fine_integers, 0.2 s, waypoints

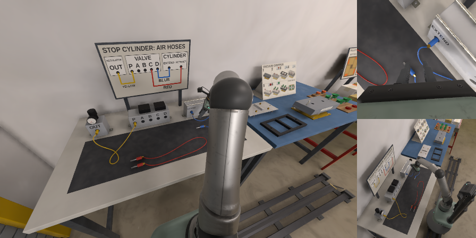R 553 -208 937, 23 31 -92, 81 -58 0, 31. Base. Head -18 39. Camera 13 123 1398, 74 -25 -63, -32 -95 0
55279,-20758,93698,-25972,-13321,-5187,3062,0,0,0,-3228,6799

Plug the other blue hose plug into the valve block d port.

54108,-21145,92790,-23748,-16100,-4932,3062,-1,-9,0,-3210,6801
